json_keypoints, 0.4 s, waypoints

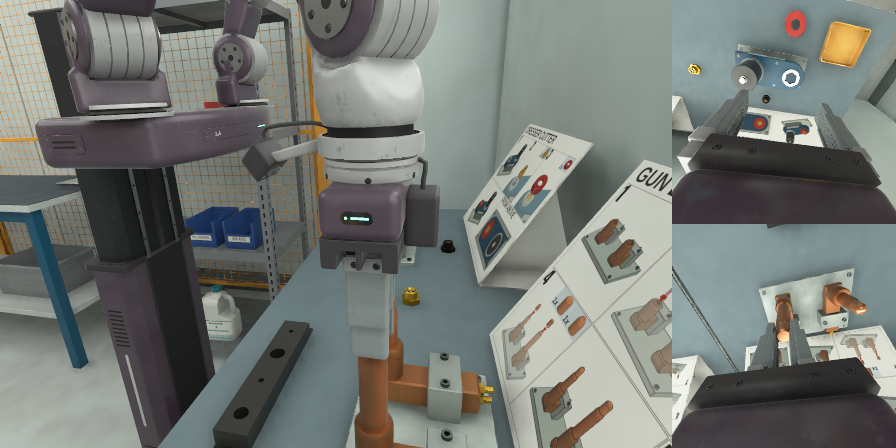R 473 -434 177, -1 0 -100, 1 100 0, 19. L 412 209 282, 1 0 -100, 0 100 0, 94. Base. Camera 516 -682 350, -25 91 -32, 97 25 -5
{"right": {"points": [473.3, -434.4, 296.6, 472.4, -453.5, 176.5, 472.7, -414.5, 176.6]}, "left": {"points": [410.7, 208.7, 402.1, 411.9, 265.6, 282.1, 411.8, 151.6, 282.2]}, "base": [0.0, 0.0, 0.000]}

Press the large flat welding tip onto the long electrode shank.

{"right": {"points": [472.1, -434.1, 300.2, 472.1, -466.0, 180.2, 472.5, -401.9, 180.3]}, "left": {"points": [410.1, 209.1, 402.1, 411.3, 265.9, 282.0, 411.2, 151.9, 282.2]}}
